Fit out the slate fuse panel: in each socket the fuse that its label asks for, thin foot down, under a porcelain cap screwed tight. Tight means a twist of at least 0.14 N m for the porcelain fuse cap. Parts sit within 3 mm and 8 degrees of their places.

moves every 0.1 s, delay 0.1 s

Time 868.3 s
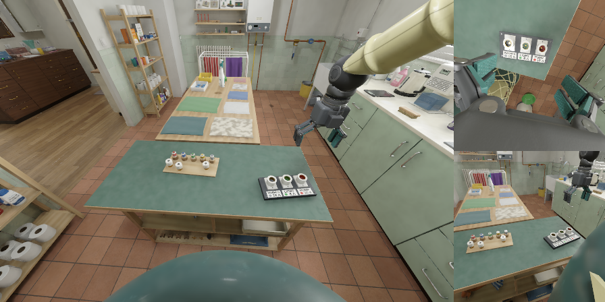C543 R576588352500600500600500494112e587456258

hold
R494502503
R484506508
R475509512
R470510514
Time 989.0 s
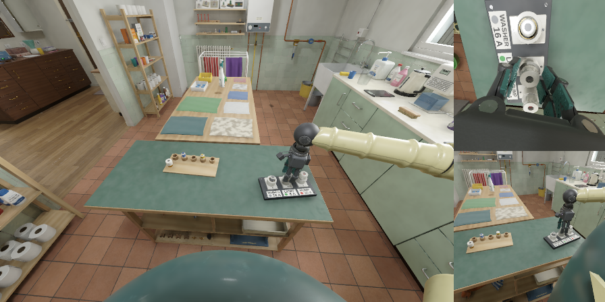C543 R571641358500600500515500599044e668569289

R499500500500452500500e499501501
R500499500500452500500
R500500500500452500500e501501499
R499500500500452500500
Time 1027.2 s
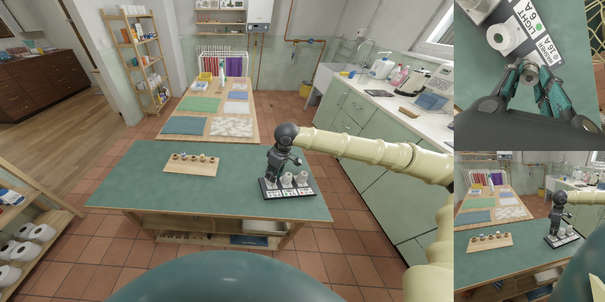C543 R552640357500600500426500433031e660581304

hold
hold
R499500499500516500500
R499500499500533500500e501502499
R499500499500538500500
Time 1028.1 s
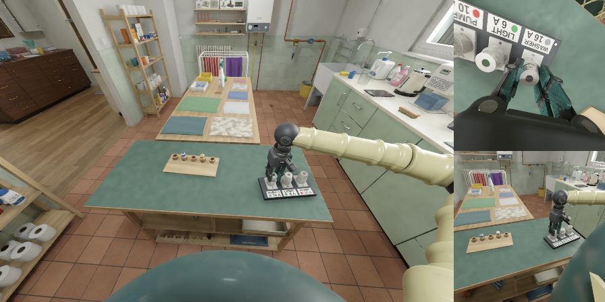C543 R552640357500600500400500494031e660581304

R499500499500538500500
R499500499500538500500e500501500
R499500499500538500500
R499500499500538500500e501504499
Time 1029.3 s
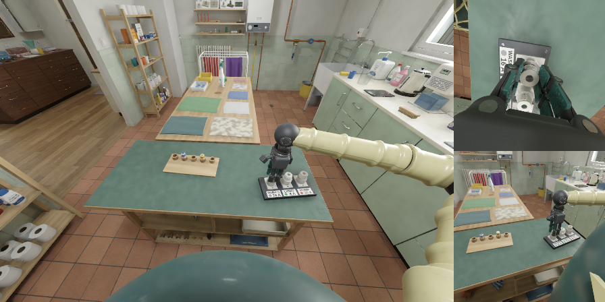C543 R552640357500600500513500599031e660583304

R499500500500538500500
R499500500500538500500e500502500
R499500500500538500500
R499501500500538500500e500503500
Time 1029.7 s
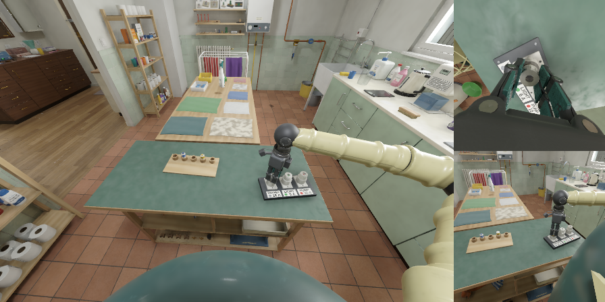C543 R552641357500600500565500576031e660584304

R499501500500538500500
R499501500500538500500e500503500
R499501500500537500500
R499501500500538500500e500503500
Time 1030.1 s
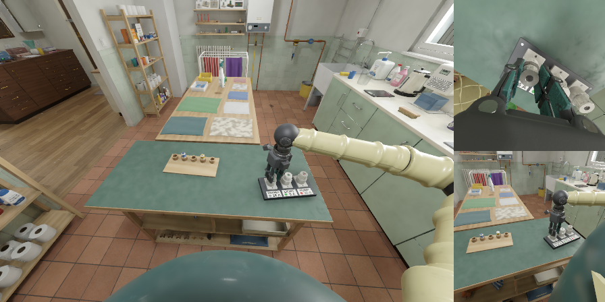C543 R552641356500600500596500527031e660585304

R499501500500538500500
R499501500500537500500e500502500
R499501500500538500500
R499501500500538500500e500502500
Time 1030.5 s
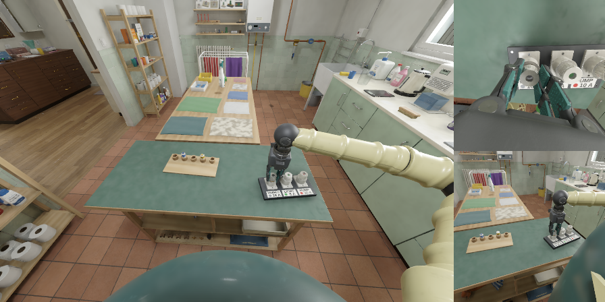C543 R552641357500600500595500470031e660585304

R499501500500538500500
R499501500500538500500e500502500
R498501500500538500500
R498501500500538500500e499503501
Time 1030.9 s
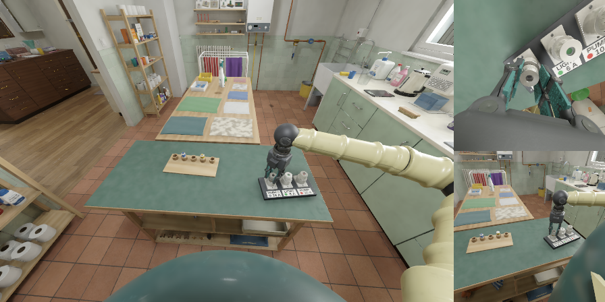C543 R552641357500600500563500422031e660585304

R499500500500538500500
R499500500500538500500e500501500
R499501500500535500500
R499501500500521500500
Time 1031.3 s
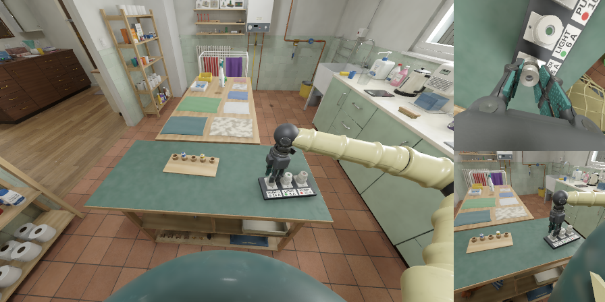C543 R552641357500600500509500400031e660585304

R499501500500507500500e501503499
hold
hold
R499500500500499500514
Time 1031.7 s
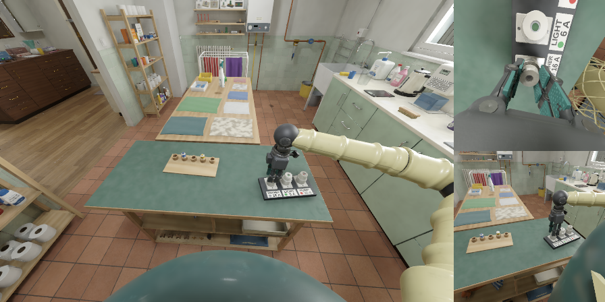C543 R552642357500600500490500401031e660586304

hold
R499500500500500500500
R500500499
R500500499500496500500
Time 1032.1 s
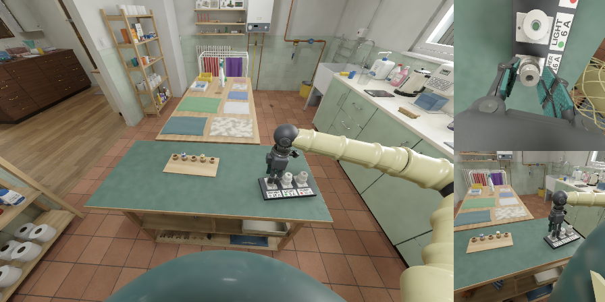C543 R552642357500600500490500401045e660586304

R500500500500479500500e500499500
R499499500500461500500e499500501
R499499500500454500500
R499500500500452500500e500500500
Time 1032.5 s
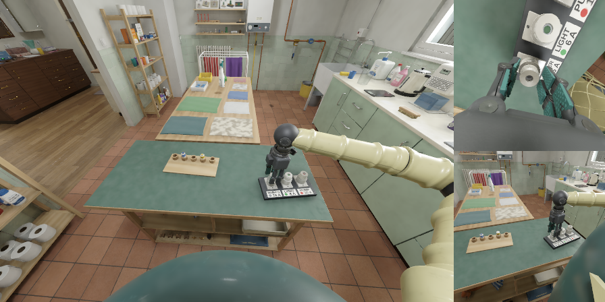C543 R552641357500600500521500402045e660586304

R500500499500452500500
R500500499500452500500e501499499
R499500500500452500500
R499500500500452500500e499499501
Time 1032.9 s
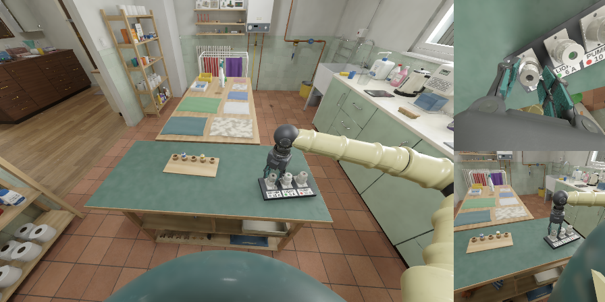C543 R552642356500600500581500442045e660585304

R500499501500452500500e500500500
R500499501500452500500
R500499501500452500500e500500500
R499499500500452500500
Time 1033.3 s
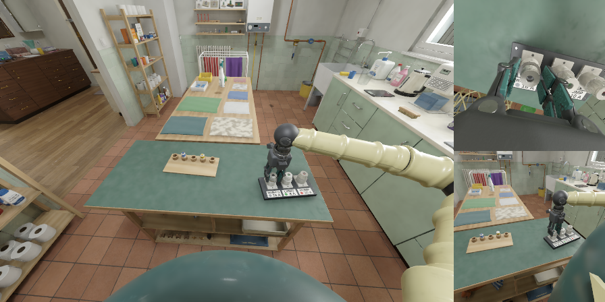C543 R552641357500600500599500512045e660584304

R499501500500452500500e499499501
R500501500501452500500
R500499500501452500500e501499499
R500498499500452500500
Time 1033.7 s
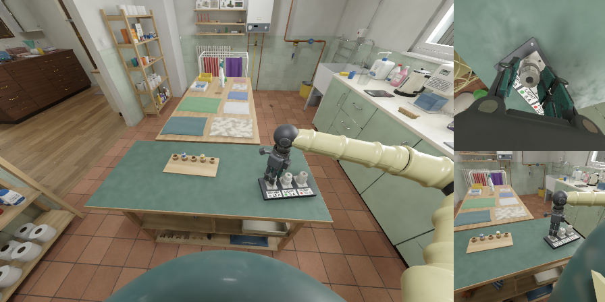C543 R552642357500600500565500576045e660584304

R500500499500452500500e499501500
R500500500500452500500
R500501499500452500500e501500499
R499500500500453500500
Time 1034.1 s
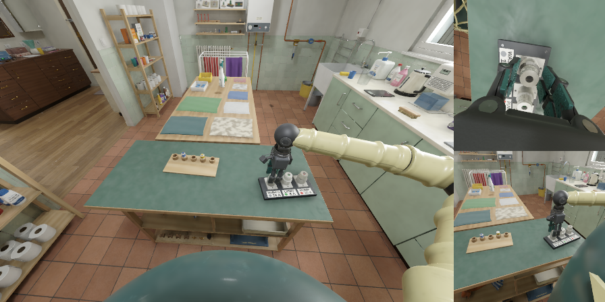C543 R552641357500600500497500600045e660583304

R499500500500452500500e499499501
R500499500500452500500e501501499
R500499500500452500500
R500500500500452500500e500500500
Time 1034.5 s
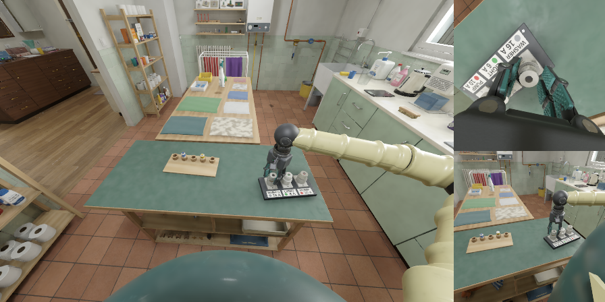C543 R552641357500600500431500572045e660583304

R499500500500452500500
R499499500500452500500e501498500
R499499500501451500500e500501500
R500499499500452500500
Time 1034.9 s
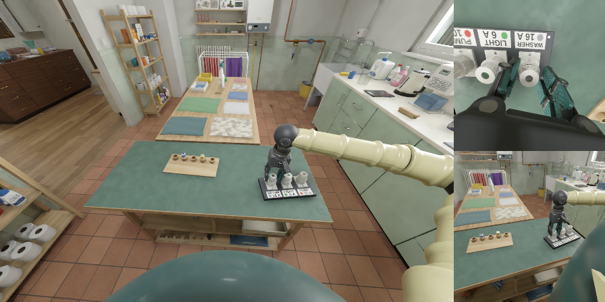C543 R552641357500600500400500506045e660582304

R500500500500453500500e500498500
R500500500500455500500
R500500499500472500500
R500500500500491500500e501502499
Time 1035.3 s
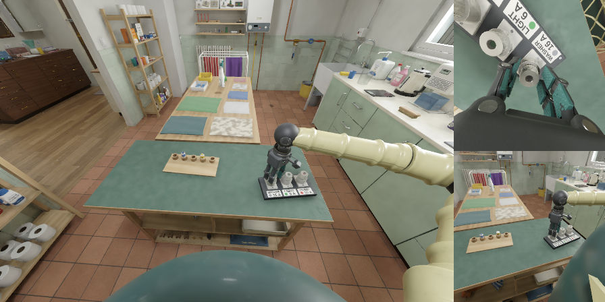C543 R552641357500600500421500439045e660581304

R499500500
hold
R500500500500500500483
hold
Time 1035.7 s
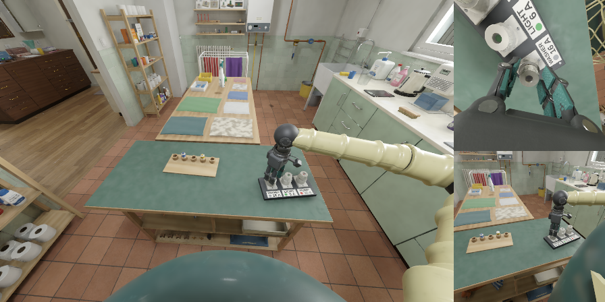C543 R552642357500600500426500433045e660582304

hold
hold
hold
hold
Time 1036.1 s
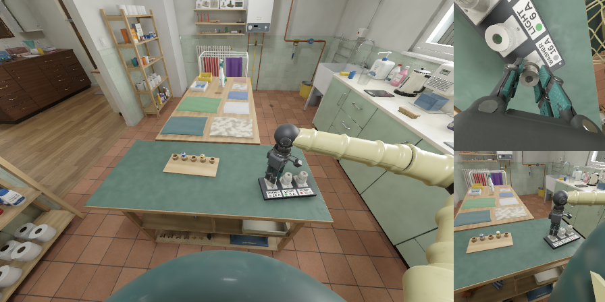C543 R552642357500600500426500432031e660582304

R499500500500517500494
R499500500500533500500e500501500
R499500500500537500500
R499500500500538500500e500502500
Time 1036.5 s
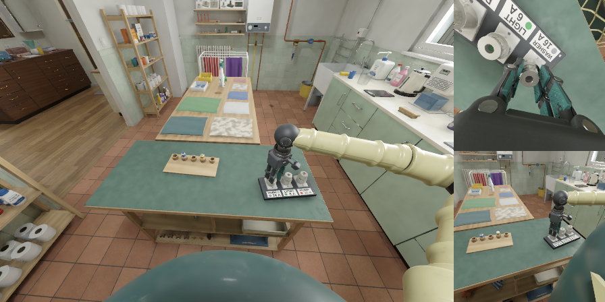C543 R552641357500600500409500459031e660582304

R499500500500538500500
R499500500500538500500e501503499
R499501500500538500500
R499501500500538500500e500503500
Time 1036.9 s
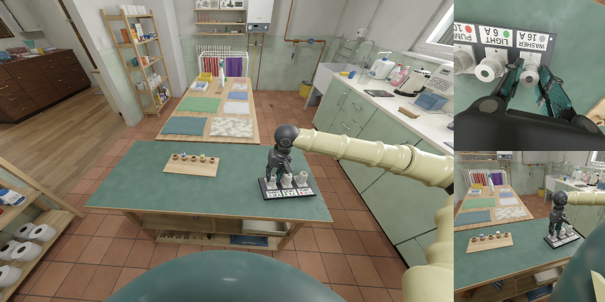C543 R552642357500600500401500516031e660584303

R499501500500538500500
R499501500500538500500e500503500
R500501500500538500500
R500500500500538500500e501501499
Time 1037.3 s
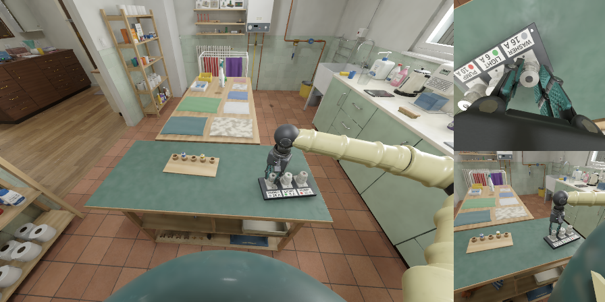C543 R552642357500600500427500568031e660584304

R500500500500538500500
R500500500500538500500e500500500
R500500500499538500500
R500500500499538500500e500503500
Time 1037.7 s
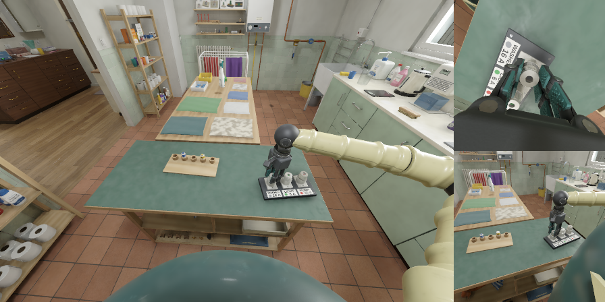C543 R552642357500600500476500597031e660583303

R500501499500538500500
R500501499500538500500e499503500
R500501499500538499500
R500501499499538500500e500502500
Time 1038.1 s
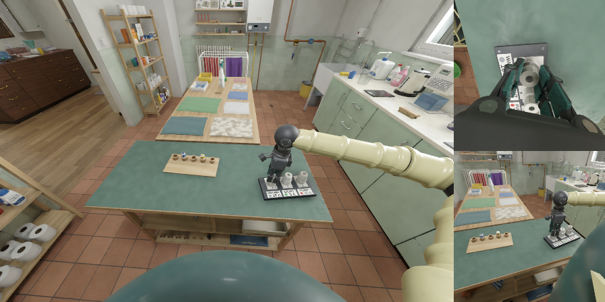C543 R552642357500600500534500594031e660585303

R500500499499538500500
R499500499500537500500e499501501
R499500499500538500500
R499500500499538500500e499503501
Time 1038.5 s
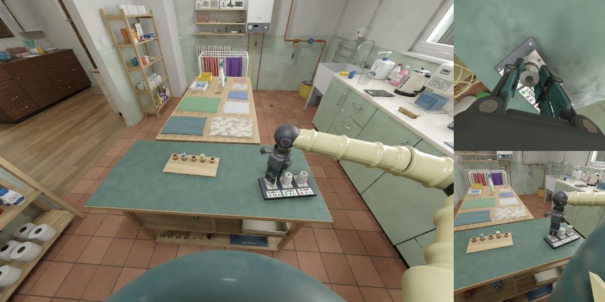C543 R552642356500600501580500560031e660584303

R499500500499537500500
R499500500500537500500e499501501
R499500500500538500500
R499500499500538500500e500501500
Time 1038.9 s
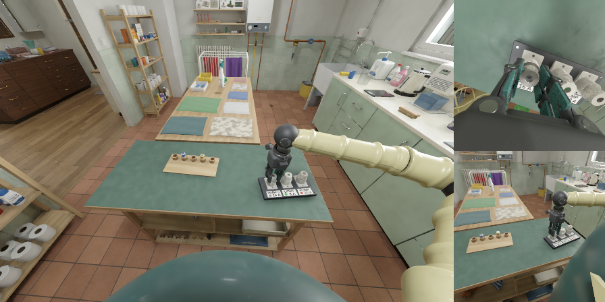C543 R552641357500600500600500506031e660584304

R499500499500537500500e501503499
R499500499500537500500
R499500500500538500500e500502500
R499500500500538500500
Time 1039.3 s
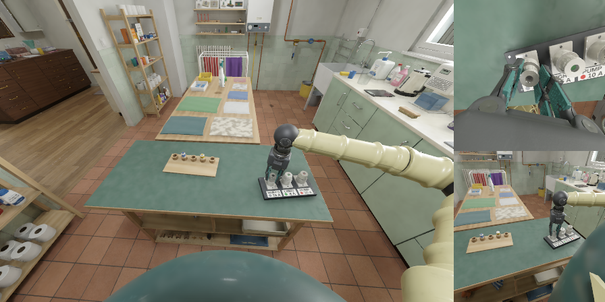C543 R552642357500600500587500450031e660585304

R499500500500538500500e500503500
R498500500500538500500
R498500499500538500500e499502501
R499500499500538500500
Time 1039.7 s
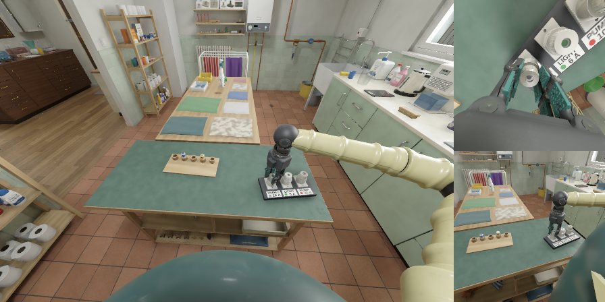C543 R552642357500600500544500410031e660586304

R499500499500538500500e501502499
R499500500500535500500
R499500500500521500500
R498500500500507500500
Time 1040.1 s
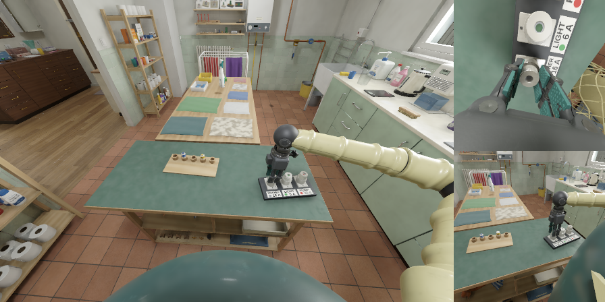C543 R552642357500600500493500400031e660587304

hold
hold
R499500500500500500515
R499500500500500500514
hold
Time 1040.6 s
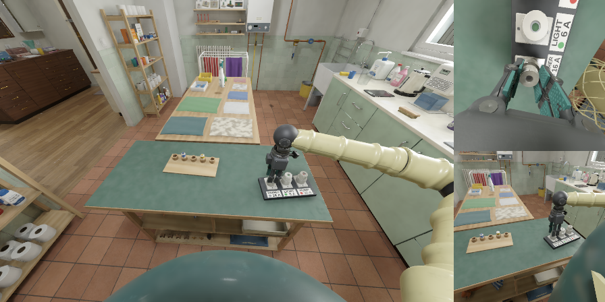C543 R552642357500600500490500401031e660586304

hold
R499500499500489500500e500503500
R499500499500471500500
R500500500500459500500e501500499
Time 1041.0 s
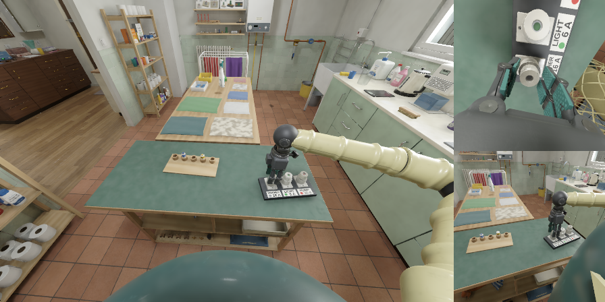C543 R552642357500600500496500400045e660587304

R500499500500455500500
R500500499500454500500e501498499
R500499500500454500500e501500499
R500500500500455500500
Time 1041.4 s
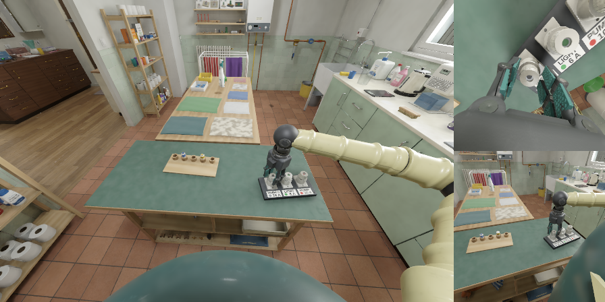C543 R552642356500600500559500419045e660585304

R500500500500455500500e501499499
R499500500500455500500
R499500500500455500500e500500500
R499500501500455500500
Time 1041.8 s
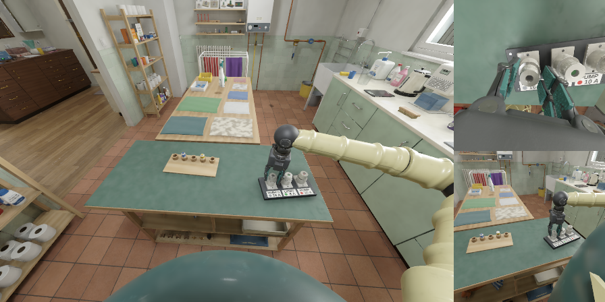C543 R552642356500600500597500476045e660585304

R500500500500455500500e501500499
R500499500500455500500
R499499500500455500500e499500501
R499499500500455500500
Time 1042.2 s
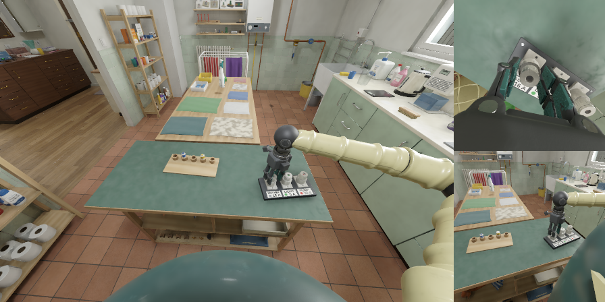C543 R552643356500600500590500544045e660585303

R499500500500454500500e499499501
R500499500500455500500
R500499500500455500500e500500500
R500499500501466500500
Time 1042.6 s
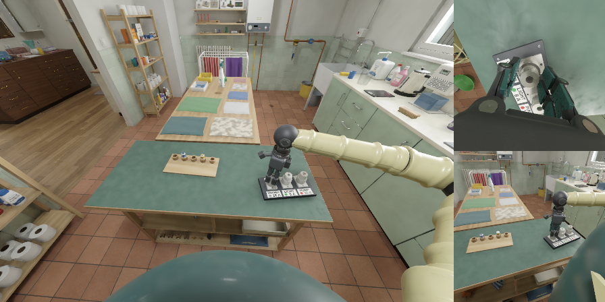C543 R552642357500600499540501592045e660584304

R500500500501484500500
R500499500500496500500
hold
hold
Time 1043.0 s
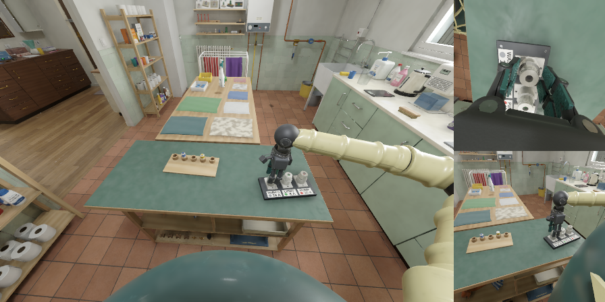C543 R552642357500600500509500600045e660584303

R499500500500501500480
hold
hold
R500500500
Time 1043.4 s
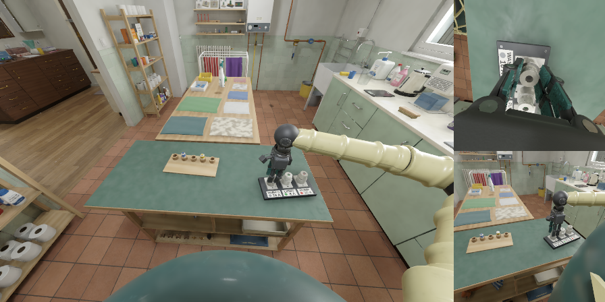C543 R552642357499600500510500599031e660584304

hold
hold
R500500500500511499490
R500501500500523499500e499502501
R500501500500527500500
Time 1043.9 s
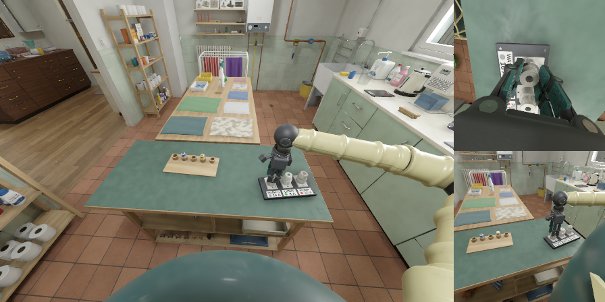C543 R552642357500600500522500598031e660583304

R500501500500527500500
R500501500500526500500e501503499
R500501500500526500500
R500501500500527499500
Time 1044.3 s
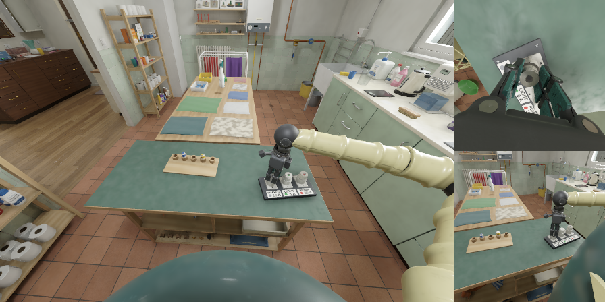C543 R552642357500600500559500581031e660584304

R500501500500527500500e501502499
R500501500500527500500
R500501500500527499500e498502502
R500501500500527500500
